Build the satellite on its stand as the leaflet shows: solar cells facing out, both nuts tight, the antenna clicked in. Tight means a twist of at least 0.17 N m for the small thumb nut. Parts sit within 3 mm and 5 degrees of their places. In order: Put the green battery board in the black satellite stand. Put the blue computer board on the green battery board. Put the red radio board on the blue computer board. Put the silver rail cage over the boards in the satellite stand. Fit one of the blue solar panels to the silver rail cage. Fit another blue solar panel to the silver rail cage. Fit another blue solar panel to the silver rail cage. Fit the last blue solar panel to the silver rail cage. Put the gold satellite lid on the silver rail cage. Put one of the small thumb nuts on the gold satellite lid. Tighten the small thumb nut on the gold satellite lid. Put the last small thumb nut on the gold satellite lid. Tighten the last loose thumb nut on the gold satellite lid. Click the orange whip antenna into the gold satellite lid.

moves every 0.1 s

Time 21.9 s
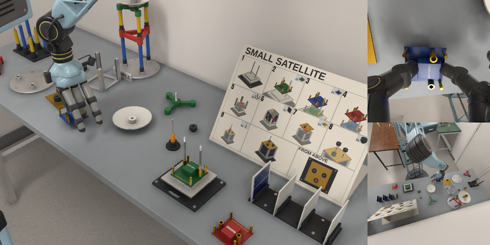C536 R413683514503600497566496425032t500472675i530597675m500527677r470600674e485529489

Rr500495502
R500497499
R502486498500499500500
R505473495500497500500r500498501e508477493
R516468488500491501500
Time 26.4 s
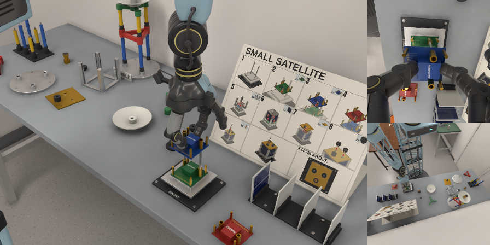C536 R504657446503600504565496576032t500472675i530595676m500527677r470594677e508471436

R500527500
R500529500
R499532500500500501500e512533498
R500523500e509524497
R499515500e506517498
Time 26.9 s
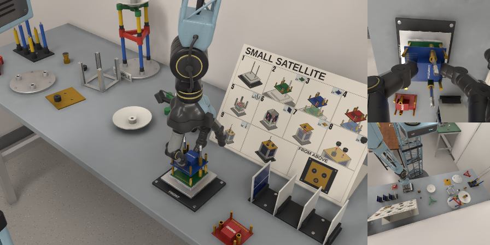C536 R504670446502600503565496576032t500472675i530595676m500527677r470594677e513485436

R500509500e503510500
R500504500e501505500
Re501501498
hold
hold
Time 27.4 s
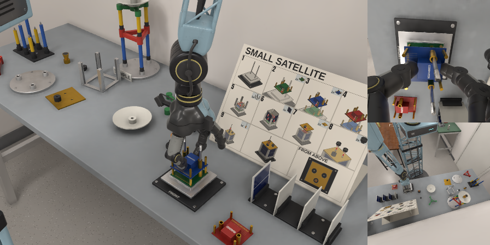C536 R504672446502600503565496576032t500472675i530595676m500527677r470594677e514488436

Rt500514496m500477492
Rt500505499m500492498
Rt500499500m500500501
Rm500501500
Rt500499500
Rt500499500m500500499
Rt500497500m500502500
Rt500495500m500504500
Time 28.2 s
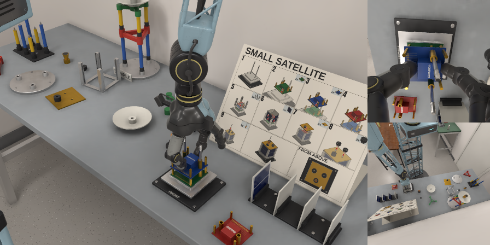C536 R504672446502600504565496576037t500470675i530595676m500530678r470594677e514488436

Rt500495500
Rt500495500m500502500
hold
R500499500
R500496500
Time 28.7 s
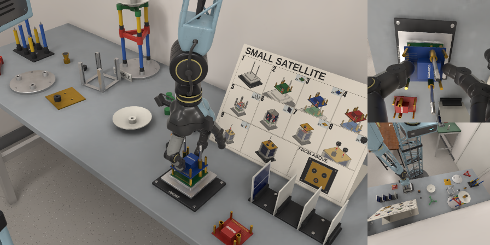C536 R504672446502600504565496576045t500464675i530595676m500533678r470594677e514488436

R500488500t500501500i500508496r500509496
R500479500t500501501i500517491m500501500r500517491
R500466500t500500501i500517491r500517490
R500454499500501500500i500516490r500516489
R502447497500506500500i500514489m500501500r500514489
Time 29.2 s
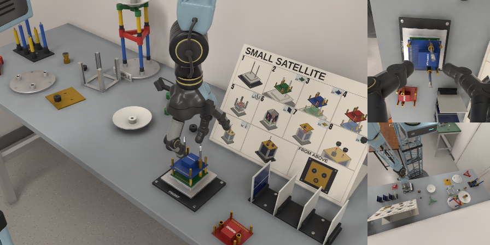C536 R504658446502600504565496576046t500464676i530612667m500533678r470612667e509474435

R503450494500513501500i500512491r500512491
R507471487500528502500r500508493
R510496481500541503500r500504496
R512511477499547503500i500502499
R512514477499548503500r500502499
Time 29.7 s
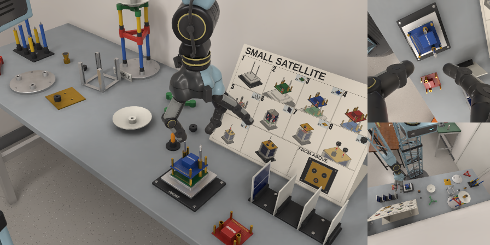C536 R508647439501600503595498531047t500464676i530624657m500534678r470623657e506462428

R511514478499548502500r500501500
R512514478499547501500e513516472
R512515477499547501500r500499501e513516470
R512515476499548501500e512516470
R511515477499548501500e510516472
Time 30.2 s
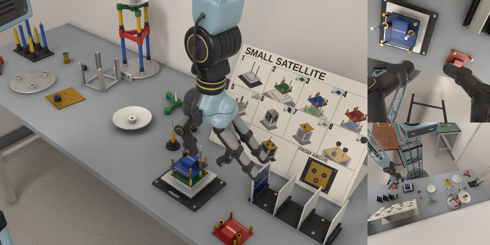C536 R514655427499600500585501447047t500464676i530624658m500534678r470625657e512470416

R512515479499547500500e509516473
R512515478499547500500e508516472
R512515478499547500500e508516470
R512514477498547500500e507516468
R512514477498547500500e506516466
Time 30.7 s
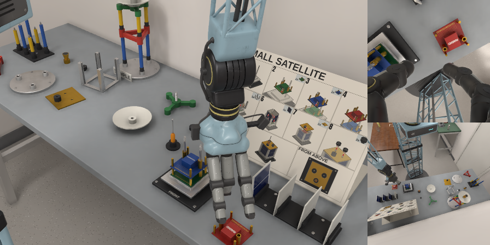C536 R521662415498600499514499401047t500464676i530624658m500534678r470625657e516478402

R512514477498547500500e505517466
R512516478498547499500e504518470
R512522480498544499500e505523478
R510529483498538499500e507529487
R507530489499525499500e507528496
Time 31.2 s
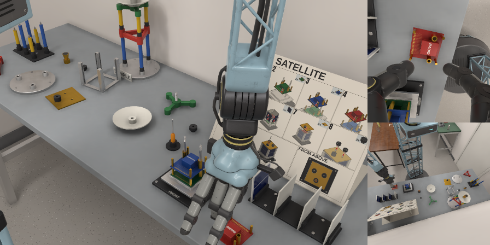C536 R526673404497600497437496422047t500464676i530624658m500534678r470625657e519490388

R503526495500511499500e506525504
R501515499e503515504
R501505500
hold
hold
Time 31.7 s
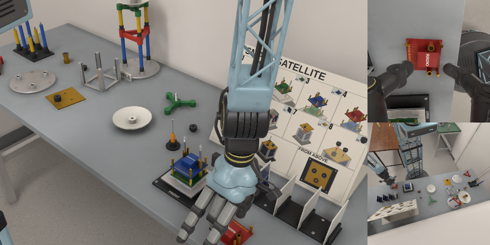C536 R527681403498600497430496429047t500464676i530623658m500534678r470625657e521497389

hold
R502509499t500501500m500499500
R505518497500500501500t500503499i500500499m500496499r500499501
R504519498t500501500i500501499m500499500r500500499e504520501
R502514499t500503499i500501499m500496499r500499500e502513500
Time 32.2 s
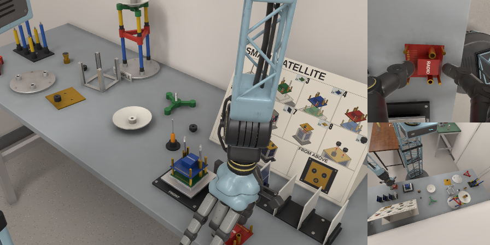C536 R528686402496600497430496429043t500465675i530621660m500532678r470624658e522502389

R500507500t500500501m500501500r500501499e501506501
Ri500504496e501504504
Re500498502
Rt500501500i500503497m500499501
Rt500505500m500496501
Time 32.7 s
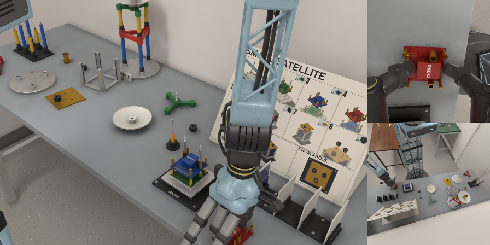C536 R528688402497600497430496429044t500465676i530621660m500532678r470625656e522504389

Rt500506500
Rm500495500
Rt500506500m500494500
Rt500504499m500495499r500499501
Rt500511497i500500499m500484495r500495504
Rt500517494i500497503m500474490r500493506
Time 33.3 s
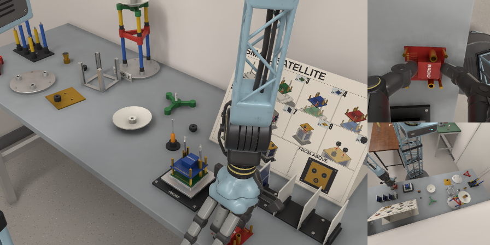C536 R528688402497600497430496429034t500471676i530620661m500528679r470624658e522504389

Rt500519493i500493505m500470488r500493506
Rt500520493i500493505m500470488r500492506
R500498500i500493505r500492506
R500495500i500492505m500470488r500492506
R500491500i500492505r500492505
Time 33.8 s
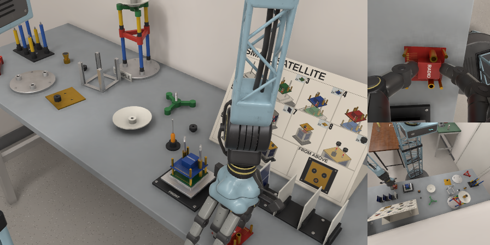C536 R529687402497600497430496429032t500472676i530610668m500527678r470612667e522504389

R500488500i500493505r500492505
R500487500i500493504r500492505
R500491499i500495502r500492505
R500496499i500501499r500493504
Ri500499500r500496502
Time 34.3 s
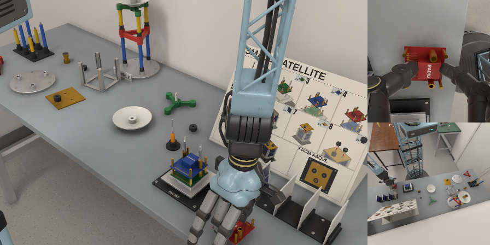C536 R529682402497600497430496429032t500472676i530601674m500527678r470601674e521499388

Ri500496502r500498501
Ri500495502r500498501
Ri500496502
R499497500i500496501
R499485500
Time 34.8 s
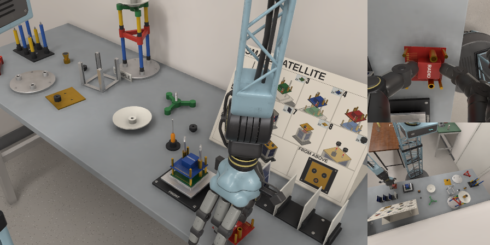C536 R529682402497600497430496429032t500472676i530597675m500527678r470598675e521499387

R499470501500499500500
R499455502500495500500
R497448505501489500500
R495450509501480500500
R492457514501472501500
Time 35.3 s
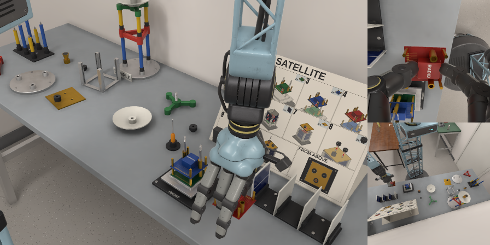C536 R528661404498600498442497419032t500472676i530595676m500527678r470598676e515479382

R491470517501467501500
R491481517502465501500
R490490518502465500500
R490494517501466500500
R490495517501466500500
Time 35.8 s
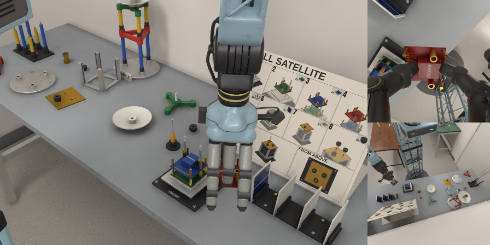C536 R524651412499600498494498400032t500472676i530595676m500527678r470598676e512471382

R491495516502466500500
R491495515502466500500
R490495516501466500500e500495511
R490494518501466500500e500495514
R490495518501466500500e500494517
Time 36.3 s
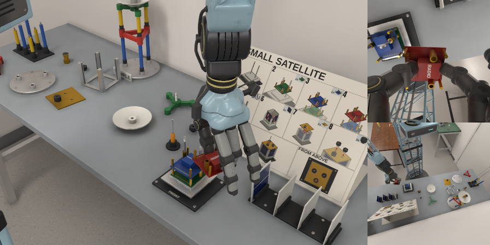C536 R518648421500600500559500419032t500472676i530595676m500527678r470598676e512468388

R490495516501466499500e499494520
R490495516500466499500e498493522
R490494517500466499500
R490495517500466499500
R490495517500466499500
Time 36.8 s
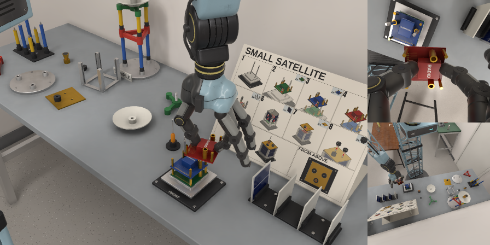C536 R513645430501600501595499469032t500472676i530595676m500527678r470598676e510464399

R491495516500466499500
R491495517500466499500e495493525
R490495516500466499500e495493524
R490495516500466499500
R491495516500466499500
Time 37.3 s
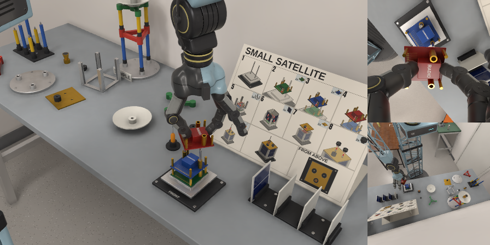C536 R508643439502600502595497531032t500472676i530595676m500527678r470598676e508460413

R491497516500466499500
R491501516500468498500
R493513512499474498500e506514509
R495523508499482499500
R497522505500491500500
